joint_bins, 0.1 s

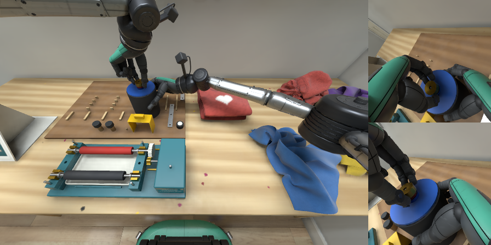R joints 92 23 -87 77 134 -30 12, 576 147 76, -45 77 -45, 87 50 0, 95, tips 15 -11 123, 21 100 126, 4 99 126, -12 97 122, -28 94 107. L joints 132 33 -106 100 79 -102 115, 570 148 149, 0 -1 -100, -59 -81 0, 29, tips 15 -26 125, 24 -70 125, 7 -69 125, -10 -40 66, -21 -39 60. Torso joints 141. Base. Head 0 34. Camera 202 -1 372, 65 0 -76, 0 -100 0

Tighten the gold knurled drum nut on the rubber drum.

128 127 128 127 128 128 127 213 128 128 128 128 128 128 128 128 128 128 128 128 128 128 128 131 134 125 136 123 140 113 56 128 126 128 128 129 128 128 128 128 128 128 128 128 128 128 128 128 128 128 128 128
